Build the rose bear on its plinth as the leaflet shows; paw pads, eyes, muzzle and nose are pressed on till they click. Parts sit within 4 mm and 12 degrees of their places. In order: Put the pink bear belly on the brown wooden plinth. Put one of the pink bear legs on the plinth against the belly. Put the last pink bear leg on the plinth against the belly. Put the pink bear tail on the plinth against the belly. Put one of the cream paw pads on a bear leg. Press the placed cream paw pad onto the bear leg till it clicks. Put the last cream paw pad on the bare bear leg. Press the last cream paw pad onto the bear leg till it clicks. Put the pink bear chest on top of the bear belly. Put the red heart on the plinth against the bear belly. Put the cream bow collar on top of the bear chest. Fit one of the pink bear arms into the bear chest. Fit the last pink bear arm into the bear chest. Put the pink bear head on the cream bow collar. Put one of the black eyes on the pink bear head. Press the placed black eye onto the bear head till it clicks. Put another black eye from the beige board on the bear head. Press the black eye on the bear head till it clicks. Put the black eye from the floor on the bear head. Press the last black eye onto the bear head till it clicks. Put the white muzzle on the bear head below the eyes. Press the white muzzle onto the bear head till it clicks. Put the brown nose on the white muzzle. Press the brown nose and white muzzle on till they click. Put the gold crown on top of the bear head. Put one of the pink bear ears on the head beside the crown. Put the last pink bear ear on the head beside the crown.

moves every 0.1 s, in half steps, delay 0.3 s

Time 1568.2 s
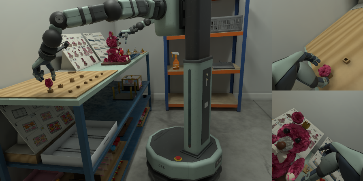C516 R466517695451587489414454521061t512490603i513589604m506536562r492534555e577459691 L399543468504597523598501479046t512490604i520431605m505431605r492466555e476477482

L505506503
hold
L502498502
hold
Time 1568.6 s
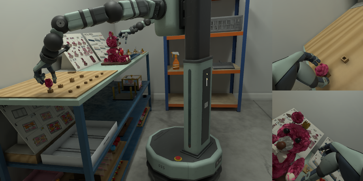C516 R466517695451587489414454521061t512490603i513589604m506536562r492534555e576459691 L400546469504597523598501479046t512490604i520431605m505431605r492466555e477479482

hold
Lt500498500i500502500m500502500
Lt500495500i500505500m500505500
L502498500t500495500m500505500
Lt500495500i500505500m500505500
Lt500496500i500504500m500505500
Lt500496500i500504500m500505500
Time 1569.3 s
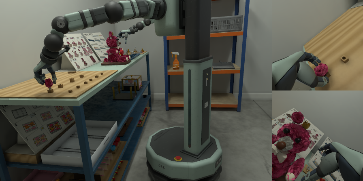C516 R466517695451587489414454521061t512490603i513589604m506536562r492534555e576459691 L400547469504597523598501479041t512488604i520434605m505434605r492466555e477479482

Lt500496500i500504500m500505500
Lt500496500i500504500m500505500
Lt500496500i500504500m500505500
Lt500496500i500504500m500505500
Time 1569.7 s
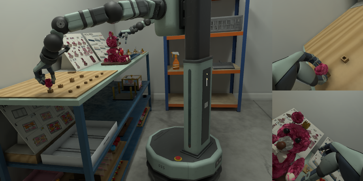C516 R466517695451587489414454521061t512490603i513589604m506536562r492534555e576459691 L399547469504597523598501479031t512483604i520439605m505440605r492466555e477479482

Lt500496500i500504500m500505500
Lt500496500i500504500m500506500
Lt500501500i500504500m500500499
Li500504500
